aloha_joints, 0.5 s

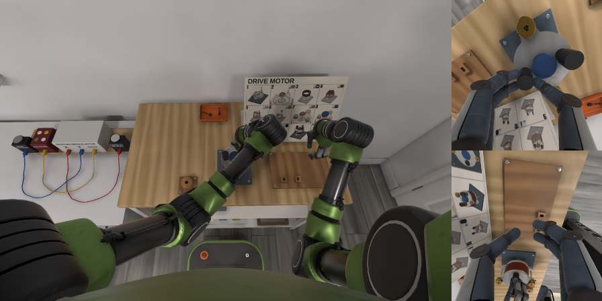R joints 20 -2 120 20 -83 152, 477 -324 1041, 0 0 -100, -98 -22 0, 20, tips 0 -19 145, 12 18 147, -12 18 146. L joints -44 21 83 -42 -107 -90, 489 -73 994, 1 1 -100, 54 84 1, 20, tips 0 18 146, 12 -19 147, -12 -19 147. Torso joints 769. Base. Head 0 62. Camera 98 -2 1755, 47 0 -88, 0 -100 0
[-0.768, 0.362, 1.446, -0.733, -1.874, -1.572, 0.15, 0.000, 0.018, 0.146, 0.012, -0.019, 0.147, -0.012, -0.019, 0.147, 0.345, -0.028, 2.096, 0.355, -1.457, 2.646, 0.15, 0.000, -0.019, 0.145, 0.012, 0.018, 0.147, -0.012, 0.018, 0.146, 0.769, 0.000, 0.000, 0.000, -0.001, 1.082]

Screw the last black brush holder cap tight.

[-0.768, 0.337, 1.482, -0.730, -1.807, -1.669, 0.03, 0.000, 0.010, 0.142, 0.012, -0.010, 0.144, -0.012, -0.009, 0.144, 0.345, -0.028, 2.097, 0.354, -1.457, 2.646, 0.16, 0.000, -0.020, 0.146, 0.012, 0.018, 0.147, -0.012, 0.018, 0.146, 0.769, 0.000, 0.000, 0.000, 0.000, 1.082]
